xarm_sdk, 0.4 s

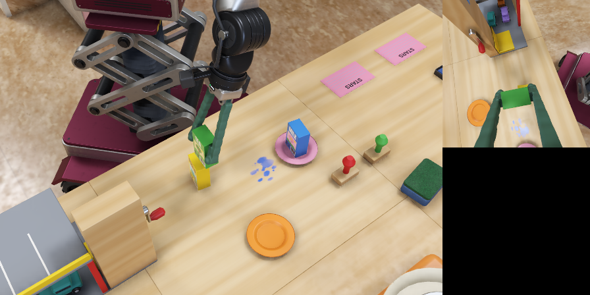R 304 -503 152, -25 -24 -94, -65 76 -2, 53. Camera 456 -1088 925, -12 60 -79, 99 17 -2
arm.set_servo_cartesian([304.3, -503.5, 152.3, -178.8, -19.9, -139.9])
arm.set_gripper_position(471)

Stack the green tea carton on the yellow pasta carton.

arm.set_servo_cartesian([282.5, -489.3, 132.8, -179.2, -20.0, -146.6])
arm.set_gripper_position(452)
